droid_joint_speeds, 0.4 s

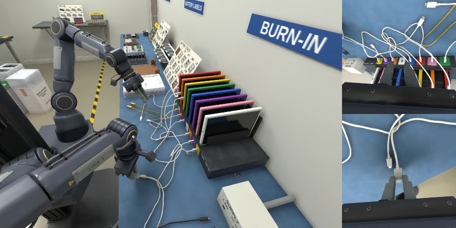R joints 62 38 86 116 -57 82 -108, 374 -247 49, -1 -1 -100, -44 -90 2, 15. L joints 22 15 54 108 -33 40 22, 472 56 174, 46 -38 -80, 42 89 -18, 22. Torso joints 400. Base. Camera 432 -585 607, 20 74 -64, 97 -24 1

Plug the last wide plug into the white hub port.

[-0.18, -0.05, -0.13, -0.10, 0.07, 0.03, 0.48, 0.89, 0.00, 0.00, 0.00, 0.00, 0.00, 0.00, 0.00, 0.80, 0.000, 0.000, 0.000, 0.000]
